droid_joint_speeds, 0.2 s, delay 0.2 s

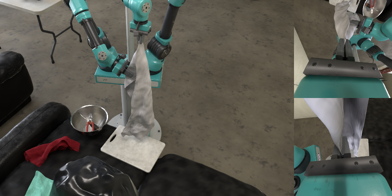R joints -25 22 128 91 31 -138, 394 75 1050, 18 86 -47, 98 -20 0, 3. L joints -38 6 97 -16 89 -155, 429 136 1307, 0 0 -100, -26 -97 0, 2. Camera 1647 305 2057, -72 -8 -69, -12 99 1

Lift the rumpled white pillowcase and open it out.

[-0.04, -0.14, -0.19, -1.03, 0.00, 0.94, 1.00, 0.00, 0.00, 0.00, 0.00, -0.01, 0.35, 1.00]
